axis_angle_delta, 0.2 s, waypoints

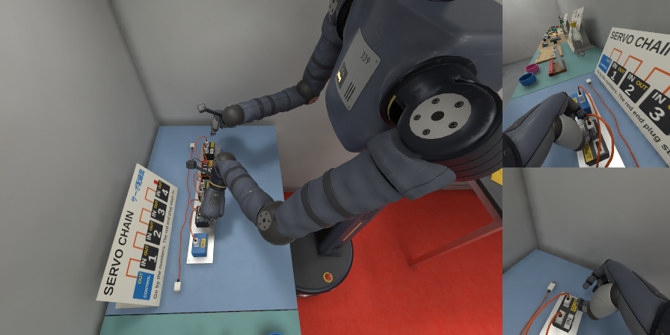R 473 -266 860, 41 -1 -91, 0 -100 1, 10, tips 15 29 124, 15 64 126, 7 44 74, -10 40 66, -22 39 59. L 500 87 791, 41 1 -91, 0 -100 -1, 5, tips 16 -33 124, 16 -60 126, 6 -46 62, -11 -44 55, -22 -42 51. Base. Camera 349 437 1560, -3 -59 -81, -100 3 2

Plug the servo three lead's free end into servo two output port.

right position: 0.9 0.0 0.2; rotation: -0.41 0.42 0.81 5.0; gripper: 1.6; thumb: 0.0 -0.5 0.0; index: 0.0 0.5 0.0; middle: 0.0 0.0 0.0; ring: 0.0 0.0 0.0; little: 0.0 0.0 0.0
left position: 0.0 -0.1 -0.1; rotation: -0.12 0.98 -0.17 0.5; gripper: 0.0; thumb: 0.0 -0.7 -0.2; index: 0.1 0.7 -0.2; ring: 0.0 0.0 0.0; little: 0.0 0.0 0.0
base: 0.0 0.0 0.0
